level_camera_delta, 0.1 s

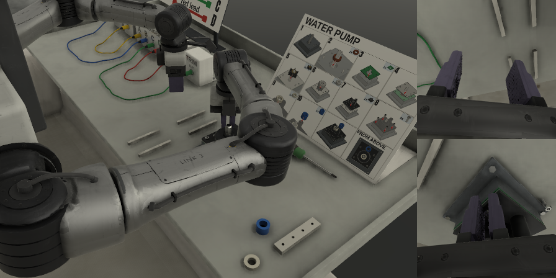R 60 625 828, 0 100 -1, 100 0 -3, 10. L -84 562 936, -1 100 0, 11 0 -99, 61. Base. Camera 687, 1 64 77, 100 -1 0

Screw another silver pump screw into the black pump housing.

R501500500500511500490 B500500500
